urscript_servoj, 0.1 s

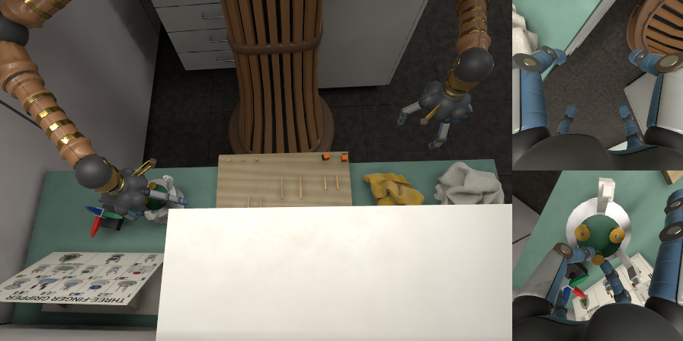R joints 69 80 -110 105 75 -73 42, 604 -416 135, 0 0 -100, 100 -5 0, 20, tips 0 -20 178, 137 0 165, 0 20 178, -137 0 165. L joints -59 -55 67 130 50 -97 104, 340 499 109, 0 0 -100, -1 -100 0, 150, tips 0 85 179, 85 0 179, 0 -84 179, -84 0 179. Torso joints 498. Base. Camera 861 50 1125, -33 -10 -94, -1 99 -10
servoj([1.2056, 1.4035, -1.9211, 1.8323, 1.3061, -1.2816, 0.7405]) # right
rq_move(229) # right
set_thumb([0.000, -0.020, 0.178]) # right
set_index([0.137, 0.000, 0.165]) # right
set_middle([0.000, 0.020, 0.178]) # right
set_ring([-0.137, 0.000, 0.165]) # right
servoj([-1.0321, -0.9635, 1.1740, 2.2732, 0.8684, -1.6949, 1.8070]) # left
rq_move(60) # left
set_thumb([0.000, 0.085, 0.179]) # left
set_index([0.085, 0.000, 0.179]) # left
set_middle([0.000, -0.084, 0.179]) # left
set_ring([-0.084, 0.000, 0.179]) # left
set_torso([0.498])
set_base([0.000, 0.000, 0.0000])

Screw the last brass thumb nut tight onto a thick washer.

servoj([1.2143, 1.3738, -1.9007, 1.8285, 1.2856, -1.3101, 1.0354]) # right
rq_move(249) # right
set_thumb([0.000, -0.009, 0.173]) # right
set_index([0.129, 0.000, 0.171]) # right
set_middle([0.000, 0.004, 0.170]) # right
set_ring([-0.130, 0.000, 0.170]) # right
servoj([-1.0306, -0.9625, 1.1692, 2.2698, 0.8645, -1.6905, 1.8051]) # left
rq_move(59) # left
set_index([0.084, 0.000, 0.179]) # left
set_middle([0.000, -0.085, 0.179]) # left
set_ring([-0.085, 0.000, 0.179]) # left
set_torso([0.500])
set_base([0.000, 0.000, 0.0002])
